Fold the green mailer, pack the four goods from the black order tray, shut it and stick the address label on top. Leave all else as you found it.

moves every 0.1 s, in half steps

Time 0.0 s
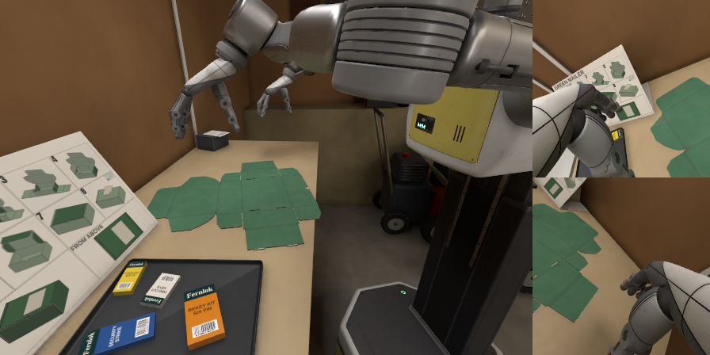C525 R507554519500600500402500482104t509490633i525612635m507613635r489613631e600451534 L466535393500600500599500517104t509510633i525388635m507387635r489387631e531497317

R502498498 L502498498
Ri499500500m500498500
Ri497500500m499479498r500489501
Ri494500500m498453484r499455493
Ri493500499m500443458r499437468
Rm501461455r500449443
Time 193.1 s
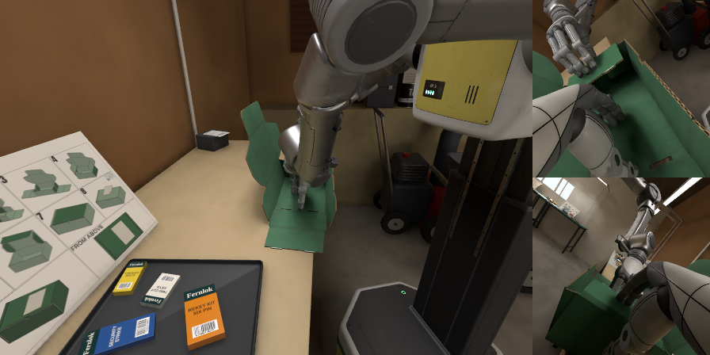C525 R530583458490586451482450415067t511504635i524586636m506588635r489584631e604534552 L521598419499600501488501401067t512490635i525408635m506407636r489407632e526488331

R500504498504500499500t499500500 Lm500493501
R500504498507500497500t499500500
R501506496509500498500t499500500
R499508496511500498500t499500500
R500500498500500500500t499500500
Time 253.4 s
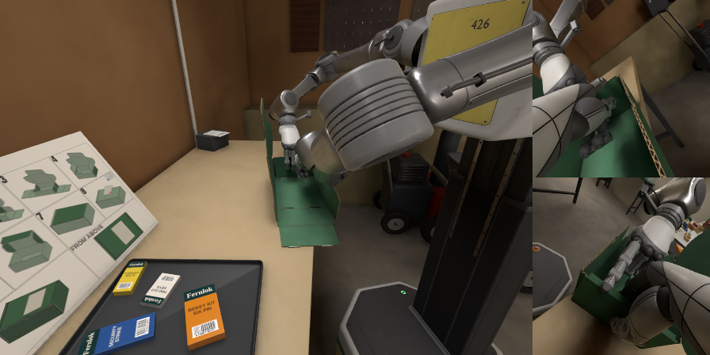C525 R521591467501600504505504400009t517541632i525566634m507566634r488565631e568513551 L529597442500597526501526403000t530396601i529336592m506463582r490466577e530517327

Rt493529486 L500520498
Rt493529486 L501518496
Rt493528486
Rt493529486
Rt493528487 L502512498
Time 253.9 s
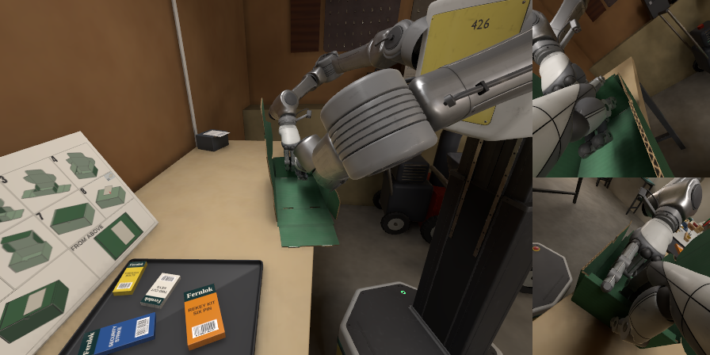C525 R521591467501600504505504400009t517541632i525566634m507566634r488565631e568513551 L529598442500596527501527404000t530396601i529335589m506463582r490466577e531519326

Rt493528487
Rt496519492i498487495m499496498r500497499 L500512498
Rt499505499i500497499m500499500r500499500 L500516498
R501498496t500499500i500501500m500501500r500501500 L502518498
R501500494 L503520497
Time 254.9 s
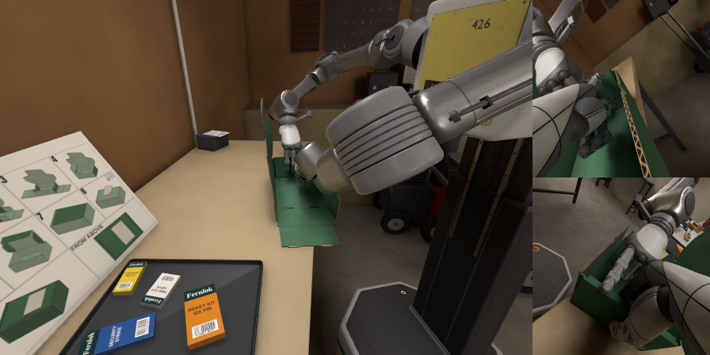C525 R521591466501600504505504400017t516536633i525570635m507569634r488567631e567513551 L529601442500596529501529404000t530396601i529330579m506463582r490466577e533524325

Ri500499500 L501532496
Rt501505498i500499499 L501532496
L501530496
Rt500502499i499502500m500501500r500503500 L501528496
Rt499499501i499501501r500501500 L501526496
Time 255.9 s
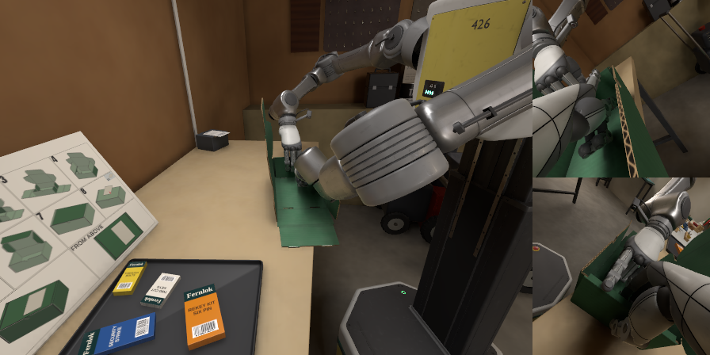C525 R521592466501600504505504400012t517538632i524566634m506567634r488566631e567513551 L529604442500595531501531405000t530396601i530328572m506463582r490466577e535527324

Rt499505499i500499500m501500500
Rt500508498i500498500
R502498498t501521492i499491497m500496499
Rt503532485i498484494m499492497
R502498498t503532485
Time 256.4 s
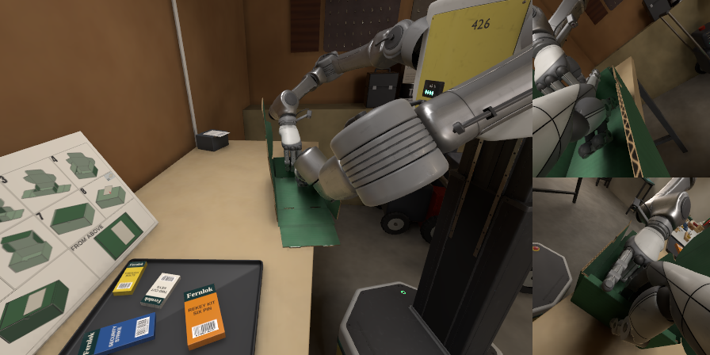C525 R521592466501600504505504400010t517540632i524566634m506566634r488566632e567513551 L529604442500595531501531405000t530396601i530328572m506463582r490466577e535527324

R502498498t503532484i498483493m500491496r500497500
R502498500t503532484i498482493m500490496r500493498
Rt503532484
Rt503531484r501493497
Rt503532484
R500498500t502532484
Rt502532484r500494498
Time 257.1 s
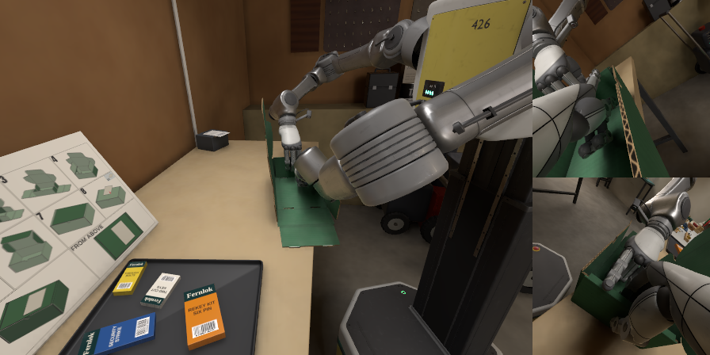C525 R521592467501600504505504400009t517541632i524566634m507565634r489564631e568513551 L529604442500595530501530405000t530396601i530328572m506463582r490466577e535527324

Rt502532484
Rt502532484
Rt502532484
Rt502531484
Rt502531484
Rt502531484
Rt502531484
Rt502531484
Rt502531484
Rt502531484
Rt501531484
R500498502t501531484
Rt501531484
Rt501531485
Rt501531485
Rt501531485
Rt501531484
Rt501531484
Rt501531485
Rt501531485
Rt501531485
Rt500531484
Rt500531484
Rt500531484
Rt500531485
Rt500531485
Rt500531484
Rt500531484
Rt500531484
Rt500531485
Rt500531485
Rt500531484
Rt500531484
Rt499531484
Rt499531485
Rt499531485
Rt499531484
Rt499531484
Rt499531484
Rt499531485
Rt499530485
Rt499530485
Rt499531485
Rt499531485
Rt499531485
Rt498530485
Rt498530485r500493497 L502520498
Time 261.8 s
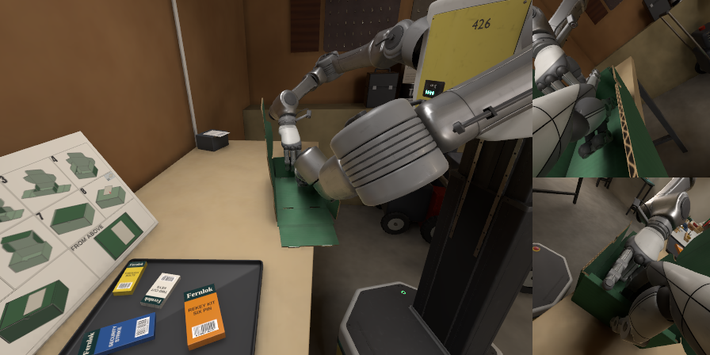C525 R521592467501600504505504400008t517541632i524566634m507566634r489565632e568513551 L529603442500595530501530405000t530396601i530328572m506463582r490466577e535527324

Rt498530485 L502514498
Rt498531485 L502506500
Rt498530485i499483494m500491497r500494498 L502500500
Rt498530485 L502496500
Rt498530485 L503492503
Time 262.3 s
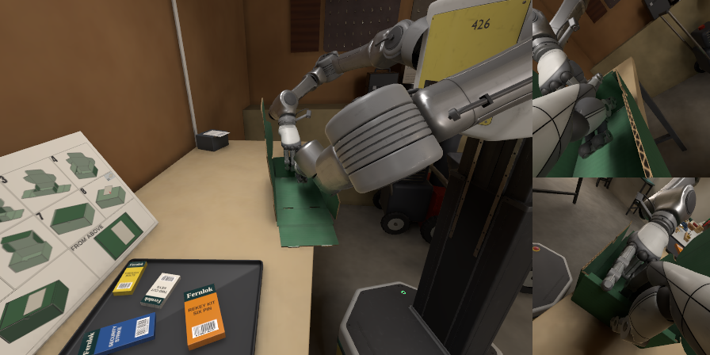C525 R521592467501600504505504400008t517541632i526565635m507565634r489564631e568513551 L529600442500596528501528404000t530396601i530332583m506463582r490466577e533523325

Rt498530485 L503490503
Rt498530485 L503486505
Rt498530485 L503484505
Rt498530485r500494498 L503484505
Rt498530485i497485494 L503482503
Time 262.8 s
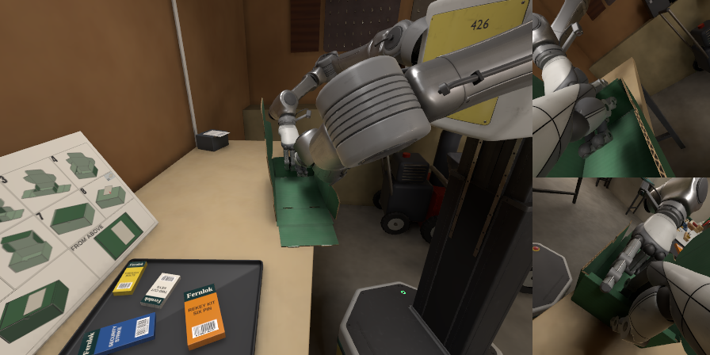C525 R520592467501600504505504400007t517542632i526565635m507564634r489563631e568513551 L529595443500597525501525403000t530396601i529340598m506463582r490466577e530516327

Rt498530485 L503480503
Rt498530485 L504474501
Rt498530485 L503464495
Rt498530485 L503456486
Rt498530485 L502450482500498498500
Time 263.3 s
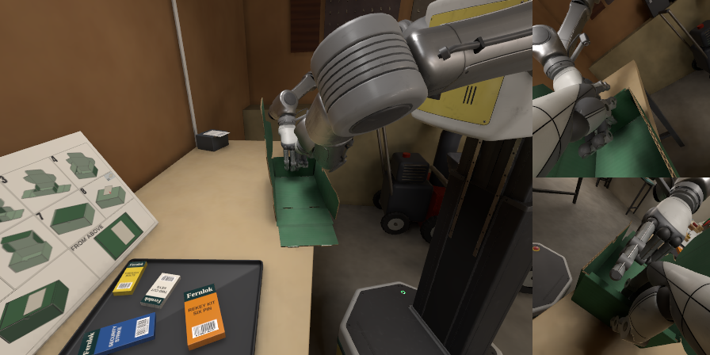C525 R520591467501600504505504400006t517542632i525565634m507564634r489563631e568513551 L529586442500597523501523403000t530396601i529345605m506463582r490466577e528506328

Rt498530485 L502454464506494491500
Rt497530485 L501468439510488484500
Rt497529485 L501480422513484480500
Rt497529485 L499484420513484480500
Rt497529485 L499484422513484478500
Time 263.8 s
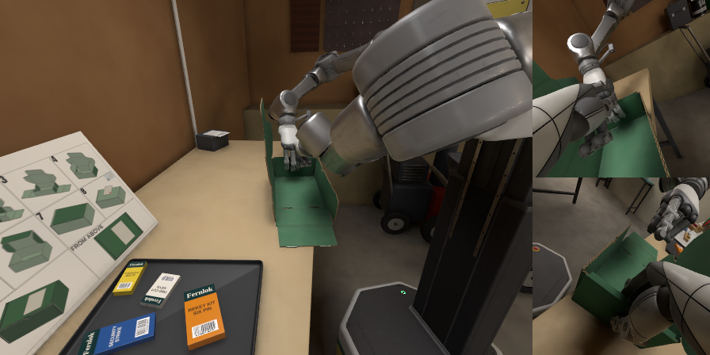C525 R520591467501600504505504400006t517542632i525565634m507564634r489563631e568513551 L529578425511594533517531407000t530396601i529345605m506463582r490466577e535506307

Rt497529485i497484493 L499482424513484478500
Rt497529485 L499484424513482478500
Rt497529486 L498486428513482478500
Rt497529486 L499494438515484479500
Rt497529486 L500504453515484479500
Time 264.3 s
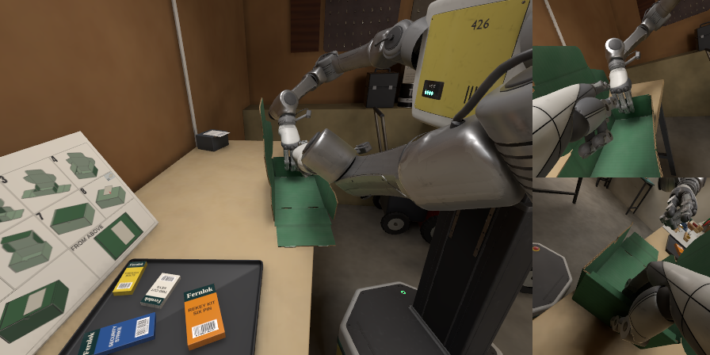C525 R520591467501600504505504400005t517542632i524564634m507564634r489563631e568513551 L529574407522585548539538416000t530396601i529345605m506463582r490466577e549509286

Rt497529486 L499508461513482478500
Rt497530485i498482493m499490496 L500510463513482478500
Rt497530485 L500510465515482479500
Rt497530485r500495498 L500510465515484479500
Rt497530485i498483493r500495498 L502512466513484478500
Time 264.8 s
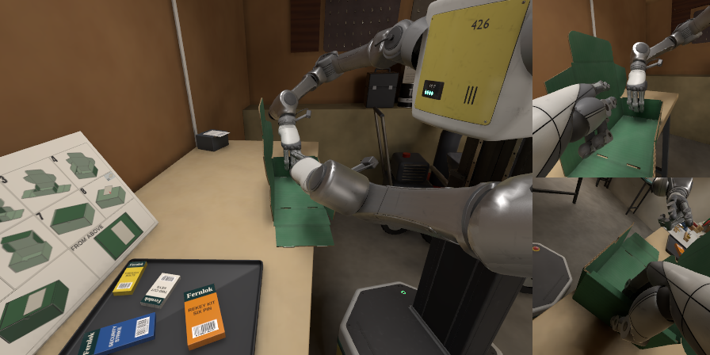C525 R520592467501600504505504400005t517543632i524564634m507563634r489562631e568513551 L529577398529572563559538429000t530396601i529345605m506463582r490466577e561518276

Rt497530485 L500512465513482480500
Rt497530485 L500512465513482478500
Rt496530485 L500510465515482479500e546534479
Rt496530485 L500510465515482479500
Rt496530485 L498510465513482478500
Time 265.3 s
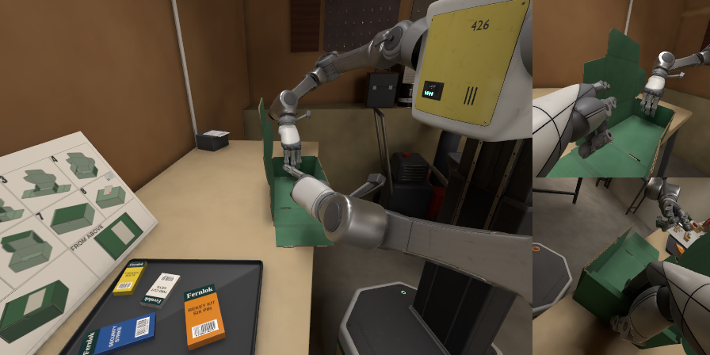C525 R520591467501600504505504400005t517543632i524564634m507563634r489562631e568513551 L529579390531557576577532445000t530396601i529345605m506463582r490466577e574527270

Rt496530485 L497510469513482480500
Rt496530485 L498512473515482481500
Rt496530485 L496514481515482479500
Rt496530485 L494516488513482478500
Rt496530485 L494516492513482478500
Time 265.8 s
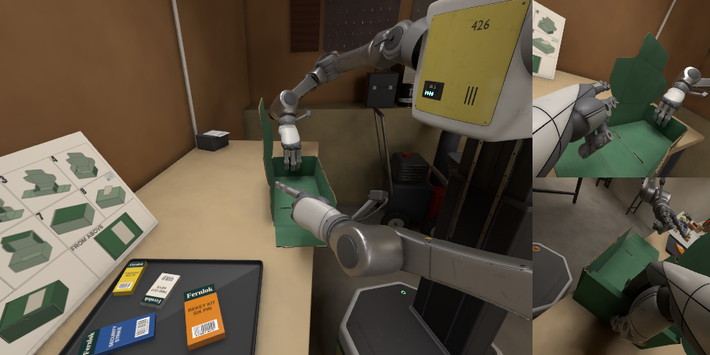C525 R520592467501600504505504400004t517543632i524564634m507563634r489562631e568513551 L527582385527541587590521463000t530396601i529345605m506463582r490466577e584534267

Rt496530485 L492514492515482479500
Rt496530485 L492514492515482479500
Rt495530485 L492516492513482480500
Rt495530485 L493516494512482482500
Rt495530485 L495514495512484482500
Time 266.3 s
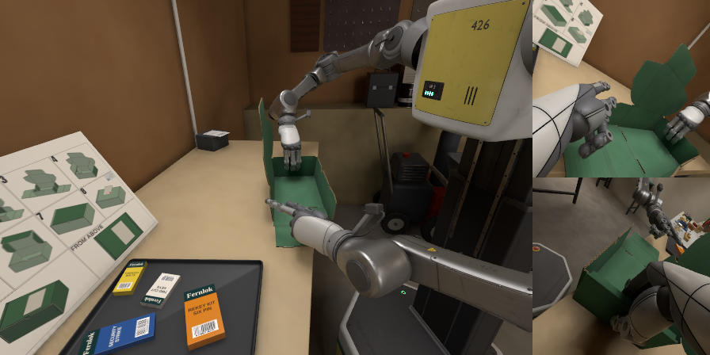C525 R520592467501600504505504400004t517543632i524564634m507563634r489562631e568513551 L524585384519525595597508479000t530396601i529345605m506463582r490466577e593545270

Rt495530485 L497510495509488486500
Rt495530485 L498506498506492491500
Rt495530485 L498504498503494495500
Rt495530485
Rt495530485
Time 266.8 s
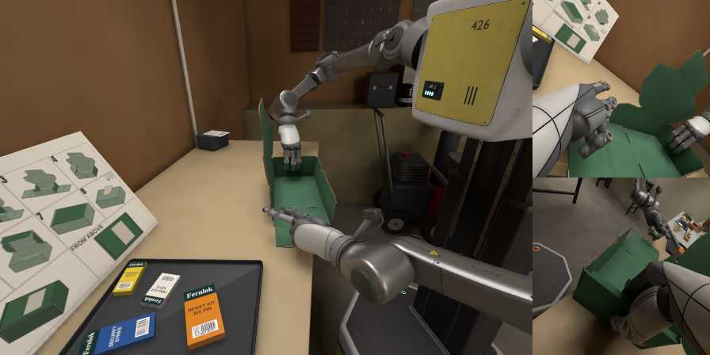C525 R520592467501600504505504400004t517543632i524564634m507563634r489562631e568513551 L523587383514519597599500486000t530396601i529345605m506463582r490466577e598550271

Rt495530485
Rt494530485
Rt494530485
Rt494530485
Rt494530485 Lt496515514i499502502m500497507r500499502
Rt494530485 Lt488555533i498506504m500479529r499491519
Rt494530485 Lt481597530i497509505m500442540r498459543
Rt494530485 Lt481619501i497509504m501410523r498415537
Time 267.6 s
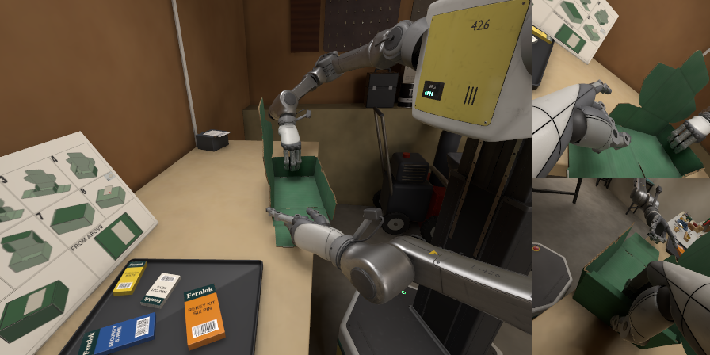C525 R520592467501600504505504400004t517543632i524564634m507563634r489562631e568513551 L523587383514519597599500486065t515469637i526353610m506422622r488441614e598551271

Rt494530485 Lt487589482i498506502m501425501r500405508
Rt494530485 Lt494548479m501454488
Rt494530485 Lm500482491
Rt493530485 Lt498520488m500493496r501492494
Rt493530485 Lt499515489
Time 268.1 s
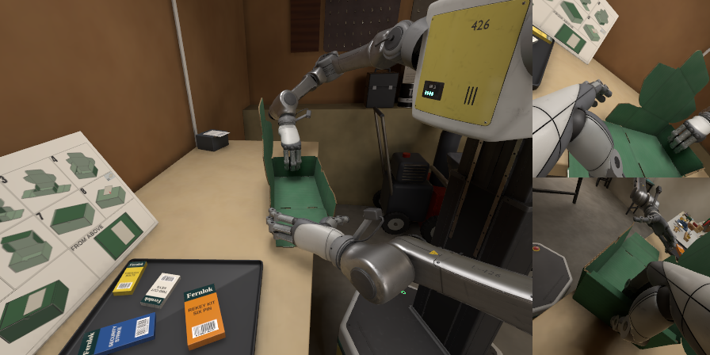C525 R520592467501600504505504400004t517543632i524564634m507563634r489562631e568513551 L523587383514519597599500486104t506535619i525358612m507358612r489358609e598551271

Rt493530485
Rt493530485
Rt493530485 Lt500501499
R502500498t493530485
R502504498t493530485
R502508500t493530485
R504510501t493530485
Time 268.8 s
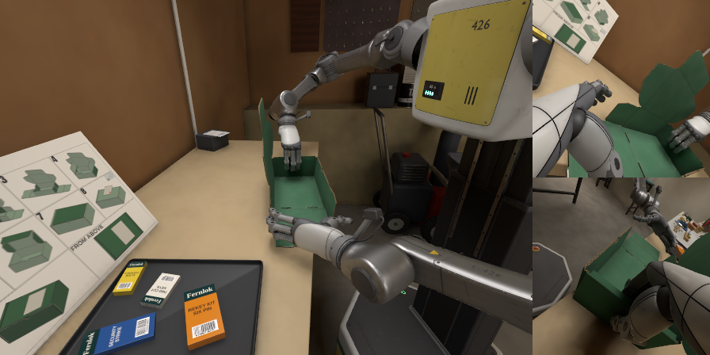C525 R520592467501600504505504400004t517543632i524563634m507563634r489562631e568513551 L523587383514519597599500486104t506539615i525358612m507357612r489357608e598550271

R504512501t493530485i498484494r500496499
R502516500t492530485
R502518500t492530485
Rt504532484i498483493
R502520500t504532484r500496498
